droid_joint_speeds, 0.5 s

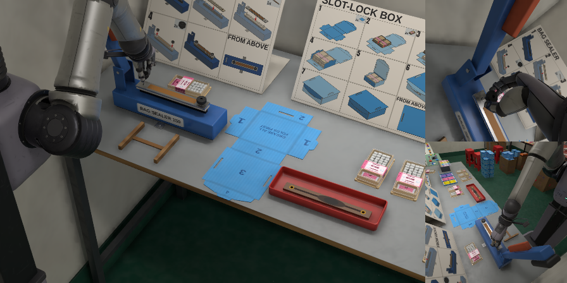R joints 136 -12 13 101 -11 4 9, 542 8 114, 0 0 -100, 94 34 0, 18, tips 12 24 104, 20 55 105, 5 55 105, -8 36 47. Torso joints 772. Camera -685 -938 1239, 64 38 -67, 49 -87 -3

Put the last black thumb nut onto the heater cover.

[-0.03, -0.02, -0.01, -0.01, 0.01, 0.02, 0.01, 0.95, 0.000, 0.000, 0.000, 0.000, 0.000, 0.000, 0.000, 0.000, 0.000, 0.000, 0.000, 0.000, 0.000]
